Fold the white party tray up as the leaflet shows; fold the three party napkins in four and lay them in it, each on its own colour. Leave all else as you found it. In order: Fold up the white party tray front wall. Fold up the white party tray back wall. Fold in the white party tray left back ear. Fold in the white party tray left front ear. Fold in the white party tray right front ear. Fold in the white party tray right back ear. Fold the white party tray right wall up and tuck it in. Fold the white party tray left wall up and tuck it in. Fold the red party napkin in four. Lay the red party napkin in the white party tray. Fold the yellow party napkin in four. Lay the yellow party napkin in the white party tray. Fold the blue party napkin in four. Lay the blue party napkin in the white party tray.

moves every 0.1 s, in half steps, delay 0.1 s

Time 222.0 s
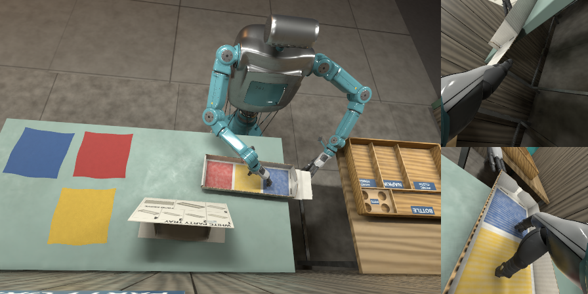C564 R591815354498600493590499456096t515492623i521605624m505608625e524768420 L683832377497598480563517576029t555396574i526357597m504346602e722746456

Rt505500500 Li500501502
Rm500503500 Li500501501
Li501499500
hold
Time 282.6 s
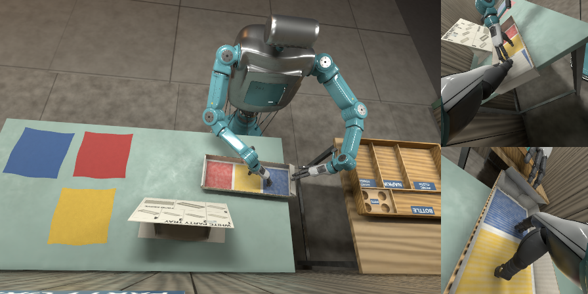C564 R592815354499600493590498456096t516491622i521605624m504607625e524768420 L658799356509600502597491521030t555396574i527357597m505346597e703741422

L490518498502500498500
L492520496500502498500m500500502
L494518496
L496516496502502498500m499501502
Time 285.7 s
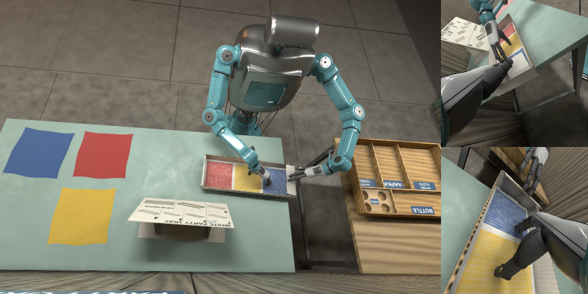C564 R592815354499600493590498456096t516491622i521605624m504606626e524768420 L656803356510599502598490520030t555396574i527357597m504345597e701743421

L516482496500502504500
L522482496500502504500m500502503
L528484496500502504500m501499499
L532490496500504504500m501499499
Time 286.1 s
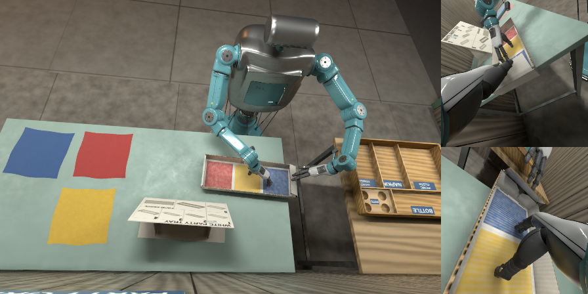C564 R592815354499600493590498456096t516491622i521605624m504606625e524768420 L660798355507600501598493518029t555396574i527357597m504347601e702742422

L534496494500504504500m501499500
L536500494500502504500m501499500
L540504494500504504500m501500501
L540506494500504504500m501503504
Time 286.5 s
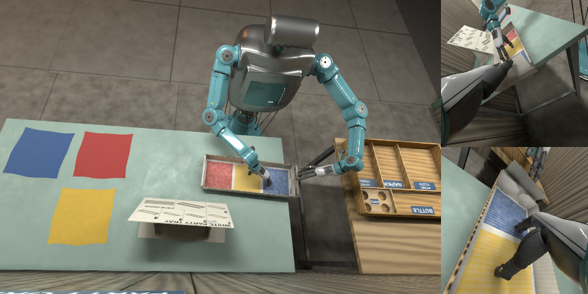C564 R592815354499600493590498456096t516491622i521605624m504606625e524768420 L667797355504600501599496516030t555396574i527357597m504346600e704741423

L538506494500504506500
L538508494500506506500
L538508494500506504500m499500500
L534508496500504504500m499498498
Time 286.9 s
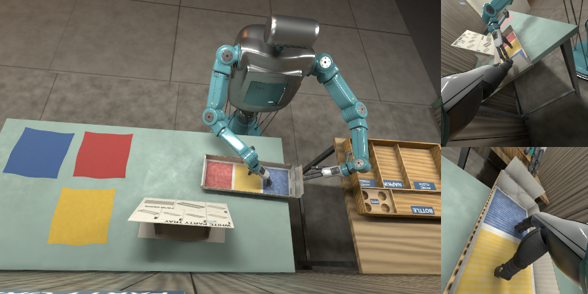C564 R592815354499600493590498456096t516491622i521605624m504606625e524768420 L675798354499600500599501512028t555396574i527357597m505349604e703742423

L528506496500502504500
L520506496
L510504496500500502500
Rt500502501m501497501
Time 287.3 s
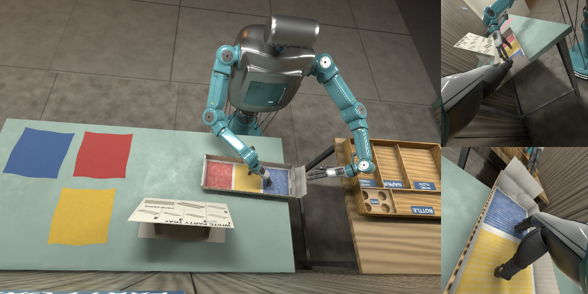C564 R592815354499600493590498456096t516491622i521605624m504606625e524768420 L680799354497600500599503511030t555396574i527357597m504347602e702742422

hold
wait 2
Rt501502500
Rm501497502 Lt509506503i499504505m500502502
Lt522529518i498511512m500511510
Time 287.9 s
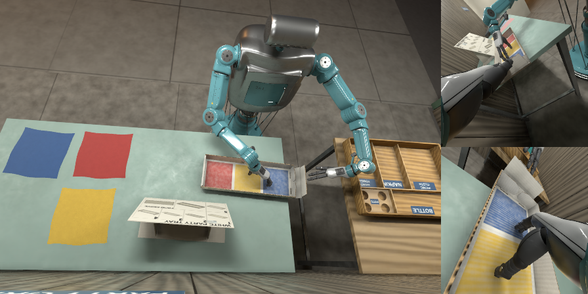C564 R592815354498600493590499456096t516491622i521605624m504606625e524768420 L680799354496600500599504511030t555396574i527357597m504347602e702742422

Lt516559537i496526522m500526518
Lt485584545i496527520m500538519
Lt447588533i496526515m500533512
Lm500522505
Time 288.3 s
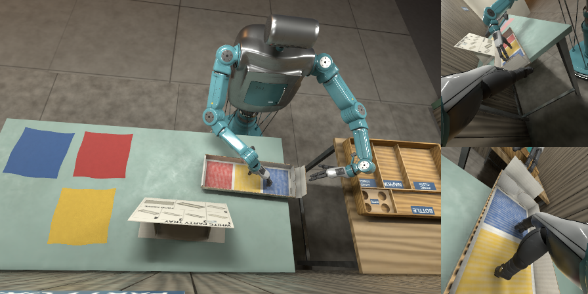C564 R592815354498600493590499456096t516491622i521605624m504607625e524768420 L680799354496600500599504511058t573449609i523379617m504372620e702742422

Rm501496503 Lt463529502
Lt483514497
hold
Lt496505498
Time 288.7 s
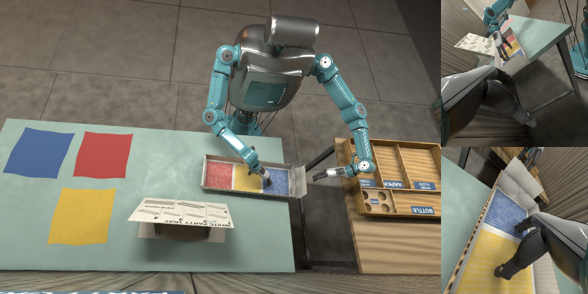C564 R592815354499600493590498456096t516491622i521605624m504607625e524768420 L680799354496600500599504511096t519508625i521394624m504394625e702742422

Rm502496502
hold
hold
hold
hold
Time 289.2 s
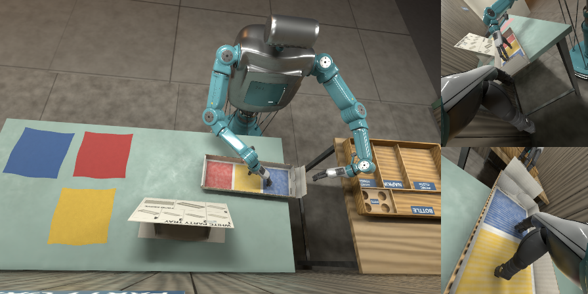C564 R592815354499600493590498456096t516491622i521605624m504607626e524768420 L680799354496600500599504511096t515513623i521394624m504394625e702742422

Rm501495501
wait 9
Rm501495503
hold
hold
L494502496t500491502i500508502m500504501
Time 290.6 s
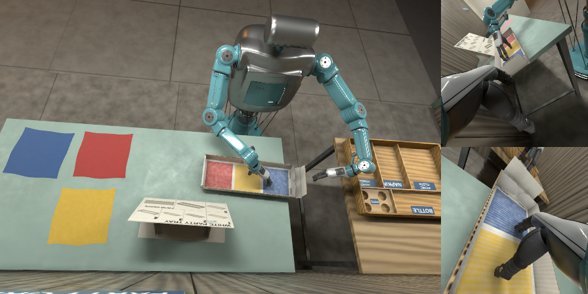C564 R592815354499600493590498456096t516491622i521605624m504607625e524768420 L680799354496600500599504511096t515512623i521394624m504394625e702742422

Rm501495502 L486502492500502502500t500485502i500513502m500509501
L476500490t500483501i500516501m500512500
L472498488500504504500t500487500i500511500m500511500
L468498486t500489500i500510500m500511500e490496488
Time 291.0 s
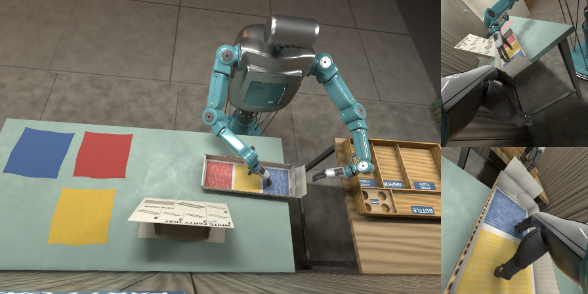C564 R592815354499600493590498456096t516491622i521605624m504606626e524768420 L677799353496600500599504510080t515499625i521407626m504402626e701742421

L466498486500504504500t500487500i500511500m500512500e488496488
L466498488500502504500t500485500i500511500m500512500e488498490
L468498490500502504500t500488500i500511500m500512500
L468498490500504504500t500497500i500505500m500512500
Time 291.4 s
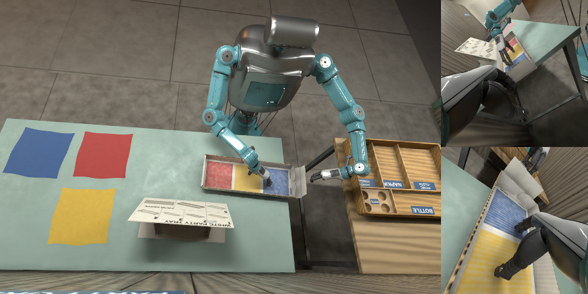C564 R592815354499600493590498456096t516491622i521605624m504606626e524768420 L670798351493600499599507508050t515484624i521420626m504417626e698742418

Rm501495501 L470498488500504504500t500498500i500506500m500506500
L476498490t500498500i500504500m500506500
L482498492500502502500t500493499i500507499m500502499
L486498496t500499500i500502500m500503500
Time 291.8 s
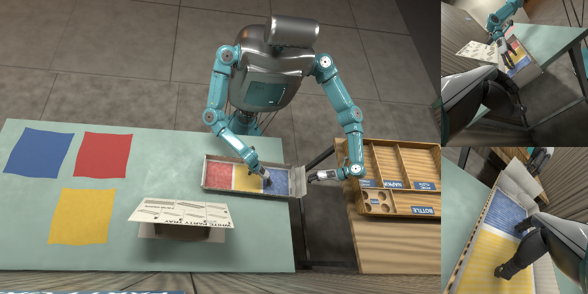C564 R592815354499600493590498456096t516491622i521605624m504607625e524768420 L664797349490600500599510506036t515478625i521428626m504427626e695742416

L488498496
L486496498t500502500
L480492500500502500500
L478492500
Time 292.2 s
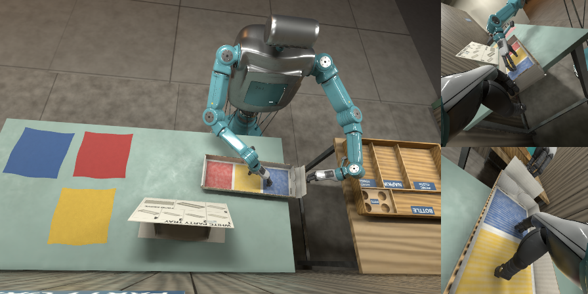C564 R592815354498600493590499456096t516491622i521605624m504607625e524768420 L661796349490599499599510505031t515477624i521430626m504430626e695742416

Rm501495503 L478494498500502500500
L480496498500502502500m500499500
L480496498500504502500
L480498498m499499500
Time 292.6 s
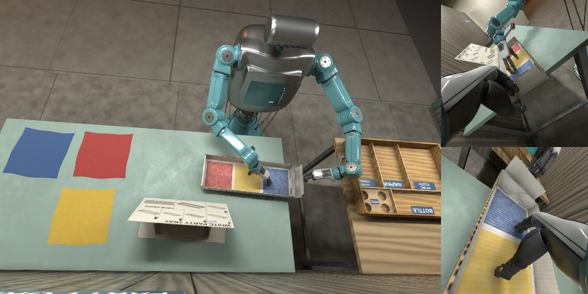C564 R592815354499600493590498456096t516491622i521605624m504607625e524768420 L656794350490599499599510504031t515477624i521430626m504430626e695742416

L478500496502502500500
L478502498502502500500
Rm502495502 L478504498500504500500m500499500
L478504498
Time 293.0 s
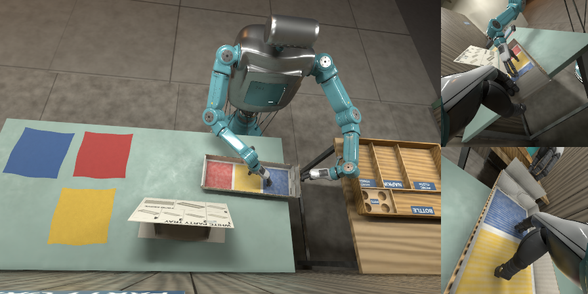C564 R592815354499600493590498456096t516491622i521605624m504607625e524768420 L652793350489599500599511502031t515477624i521430626m504430625e693742415

L478506498500502500500m500498500
L478506498500502500500
L478506498500504500500
L478506498m501499500
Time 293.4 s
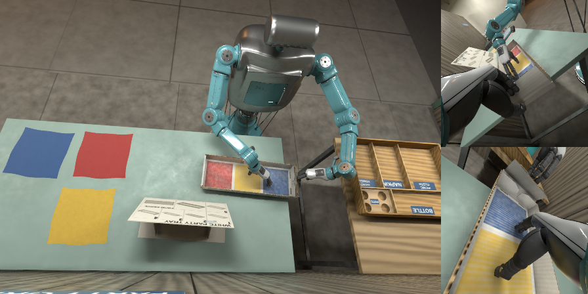C564 R592815354499600493590498456096t516491622i521605624m504606625e524768420 L647794350490599500599510500032t515477624i521430626m504429625e692743414

L478508498502504500500
L478512500502504502500
L480514498500504502500
L486518498500504502500
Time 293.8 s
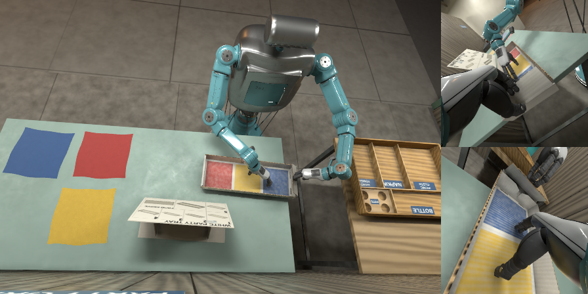C564 R592815354499600493590498456096t516491622i521605624m504607625e524768420 L642795350489599501599511497032t515477624i521430626m505429625e689744413

Rt500501500m501495501 L488520496500504502500m500501500
L488522496500504502500i501498500
L490524496500504502500
L492522498500504502500
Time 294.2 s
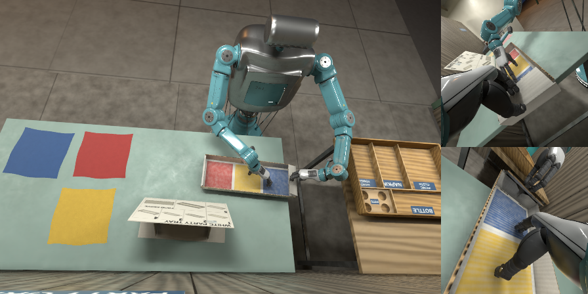C564 R592815354499600493590498456096t516491622i521605624m504606625e524768420 L640798350487599501599513494032t515477624i521431625m505429625e686745412

Rt500502501 L496518498i500499500
L498512498502502500500
L500508498
Rm501495503 Li500501500
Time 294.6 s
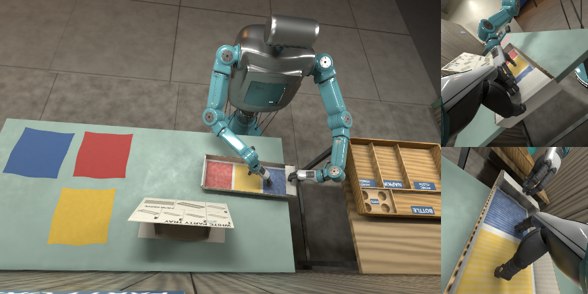C564 R592815354498600493590498456096t516490622i521605624m504606625e524768420 L638801350486599501599514492033t515477624i521429625m505430625e683747411

Lm499500500
hold
Li500501500
hold
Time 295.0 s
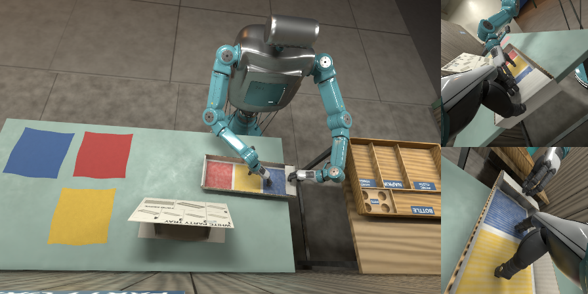C564 R592815354499600493590498456096t516491622i521605624m504606625e524768420 L638801350486599501599514492032t515477624i521429625m504430625e683747411

Lm500499501
Rm502495502 Li500501500
hold
hold
hold
Lm501499500
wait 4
Rm502496501
hold
Rt501502500
hold
Lm499500500
Rm501495502
L502506496m499500501
L502508496i500499500
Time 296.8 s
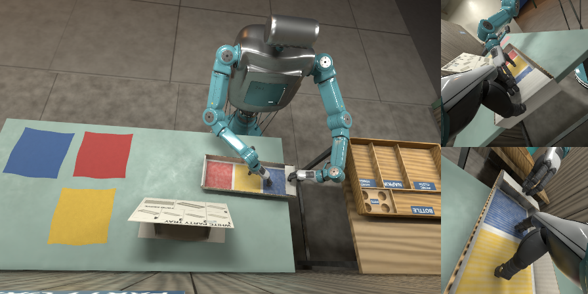C564 R592815354498600493590499456096t516491622i521605624m504607625e524768420 L638801350486599501599514492032t515477624i521430625m504429625e683747411

L504512496500500498500
Rt501501500m501495503 L504518498500500496500
L504522498500500494500i500501500m500501500
L502524498500500492500i500501500
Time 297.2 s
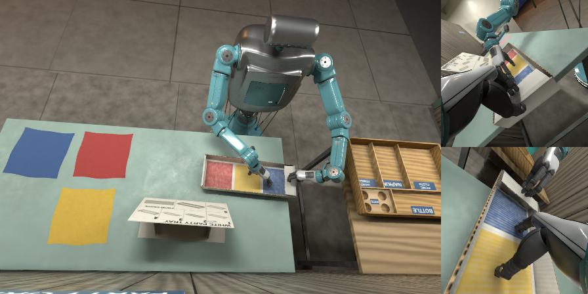C564 R592815354498600493590499456096t516491622i521605624m504607625e524768420 L638803350487599501599513491033t515477624i521429625m504429626e683747411

L504524496500500490500
Rm502494502 L504524496500500488500
L504522496500498486500m501501500
L504520498500498488500e504494498
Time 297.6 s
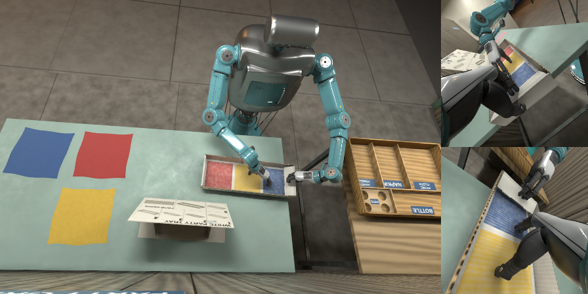C564 R592815354499600493590498456096t516491622i521605624m504607626e524768420 L638806350492600501599508491032t515477624i521430625m504429625e681747411

L506516498500500492500
hold
hold
hold
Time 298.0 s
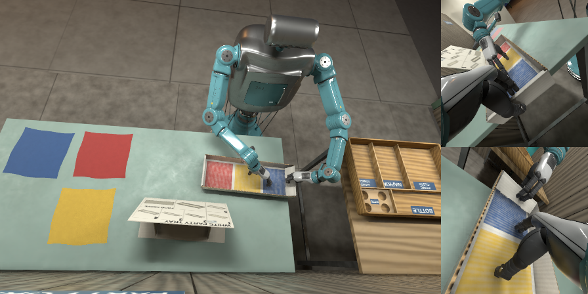C564 R592815354499600493590498456096t516491622i521605624m504606625e524768420 L639808350497600500600503491032t515477624i521430625m505429625e682746410

Lm500502500
hold
Rm501495502
hold
Lm499502500
hold
hold
Rm501494501
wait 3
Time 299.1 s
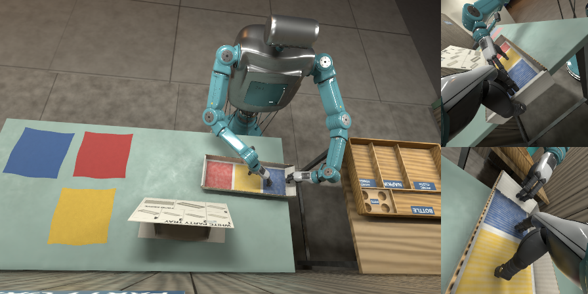C564 R592815354499600493590498456096t516491622i521605624m504607625e524768420 L639808350497600500600503491032t515477624i521430625m504429625e682746410

Lm501503500
hold
hold
Rm501494503
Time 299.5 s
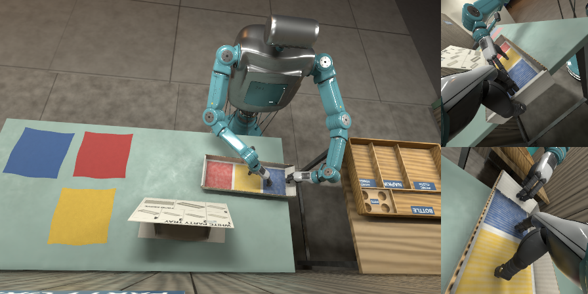C564 R592815354498600493590498456096t516491622i521605624m504607625e524768420 L639808350497600500600503491032t515477624i521430625m504430626e682746410

Lm500503499
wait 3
L504508498500500496500t500499500m500502499
L504512496500500494500t500498500i500502500
L502516496500498492500t500494499i500504499m500503499
Rm502494502 L502518496500498490500i500504499m500502500
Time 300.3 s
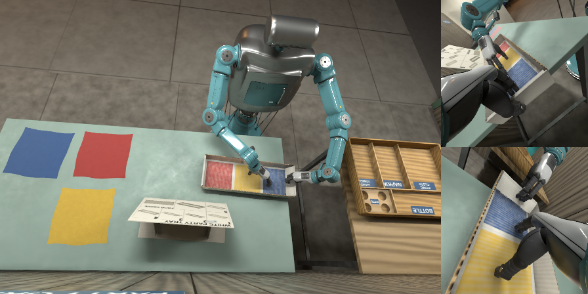C564 R592815354499600493590498456096t516491622i521605624m504607625e524768420 L639808350499600500600501491031t515476624i521430625m504430625e681746410

L502518496500500490500
L502518496500500490500
L502518496500500490500
L500518496500500490500t500504501i500499501m500500501
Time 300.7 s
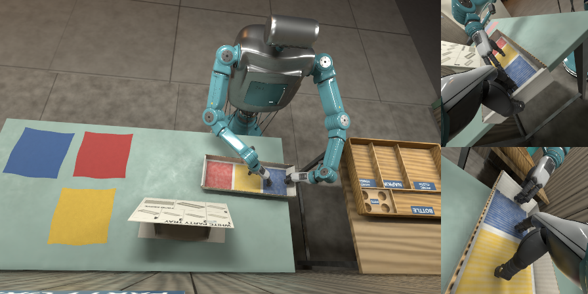C564 R592815354499600493590498456096t516491622i521605624m504607625e524768420 L638811350505600499599495491024t515471623i521432625m504431625e680747410

L500516494500500492500
L502512496500498494500i500499501m500500501
Rm501494502
Li500501500
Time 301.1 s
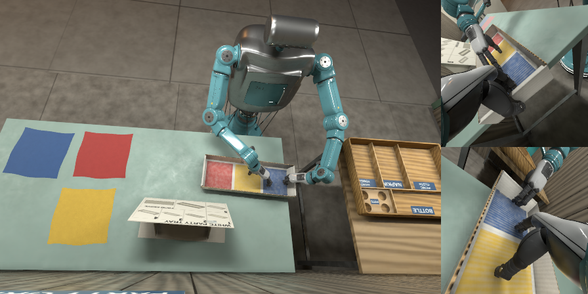C564 R592815354499600493590498456096t516491622i521605624m504607625e524768420 L638813350510600499599490491029t515474624i521430626m504430626e678747409

hold
Lm500501499
hold
Li500502499
Lm500502499
Lm500502500
Li500503500
Lm500502500
hold
Lm500502500
hold
L504504496
L504504496500500502500t500496501i500502500m500501500
L506504496500500504500i500501500m500500499
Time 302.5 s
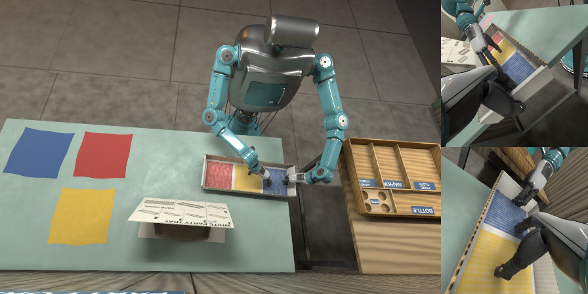C564 R592815354499600493590498456096t516491622i521605624m504606625e524768420 L638813350510599499599490492029t515475624i521431626m504431626e678747409

L508504496502500508500t500495500
Rt500502501 L508502496502500512500t500494500
L508502496500500514500t500494499m500500501
L508502498500500514500
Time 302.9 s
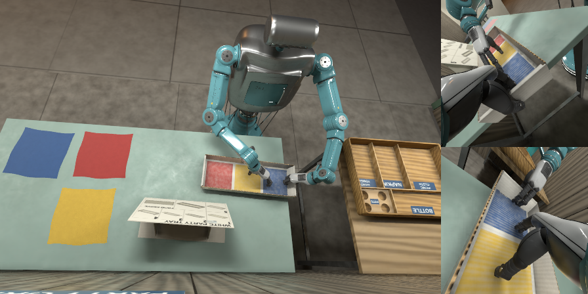C564 R592815354499600493590498456096t516491622i521605624m504606625e524768420 L638813350505600500600495492025t515470625i521429626m504429625e678748409

L508502498502500514500i500505499m500501500
L508500496502500514500t502483494i499516496m500508497
L508500496502500514500t504469486i499526491m501514495
L508500496502500516500t505463481i499531488m501516494
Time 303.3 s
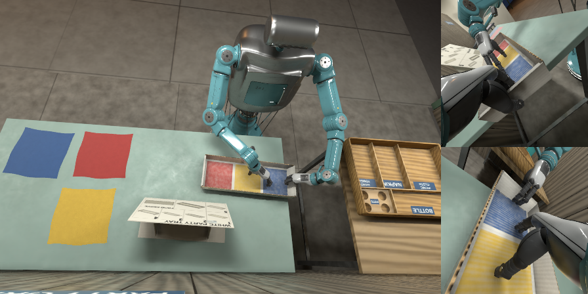C564 R592815354499600493590498456096t516491622i521605624m504606625e524768420 L639813350495600500599505491021t515465624i521430626m504429626e678749410

L506500496502500514500t505465481
L504500498502500510500m500514494
Rt500502500 Lt503466481m500509496
L498496500i489519492m500505499
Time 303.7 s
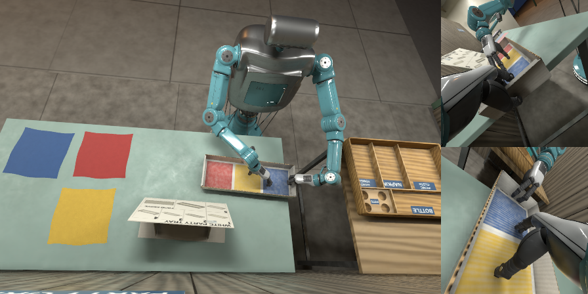C564 R592815354499600493590498456096t516490622i521605624m504606625e524768420 L640814349486599501599514492003t517459622i531442623m505440622e676749410

Rm501495502 Lt504467481i489520491
hold
Lt507468482i499523490m500509496
hold
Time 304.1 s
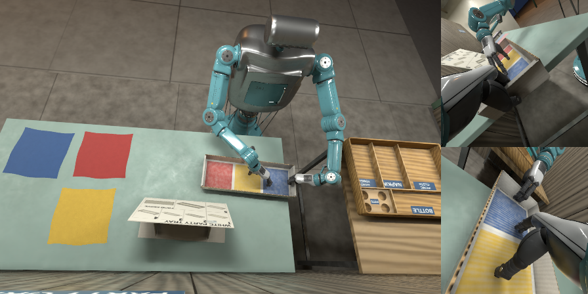C564 R592815354499600493590498456096t516491622i521605624m504606625e524768420 L641814350485599502599515492003t514458622i518440624m505439623e676750410

hold
hold
Rm501495502
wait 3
Rm501496502 L496498500500502502500i494523488m500509495
hold
hold
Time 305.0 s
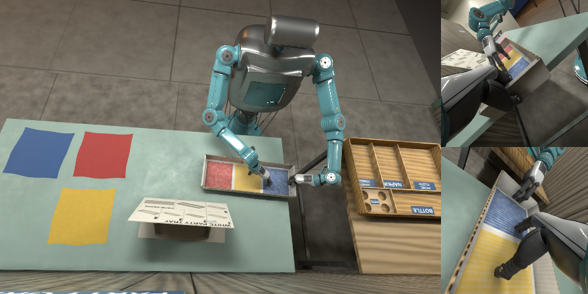C564 R592815354499600493590498456096t516491622i521605624m504606625e524768420 L641813349485599501599515492003t517458622i524441624m504440623e676749410

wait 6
Lt502482493i497512496m500505498
Lt499500500i500501500m500501500
Lt500501500i501499500m500499500
Lt501501500i501498500m500498500
Lt501500499i500498500m500497500
Lt501501499i500497500m500497500
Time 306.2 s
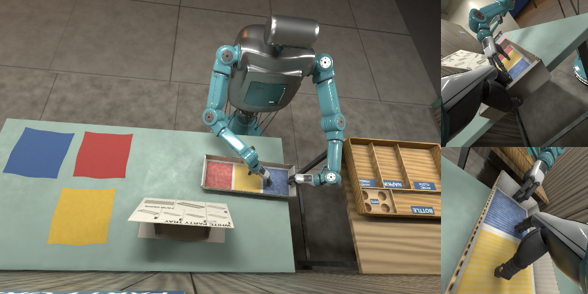C564 R592815354499600493590498456096t516491622i521605624m504606625e524768420 L640813349485599501598515491008t516462623i524439625m504438623e676749410

Lt500512500i500491500m500490501
Lt499518500i499489500m500489501
Lt499516501i498493501m500492502
Lt499507501m500497501
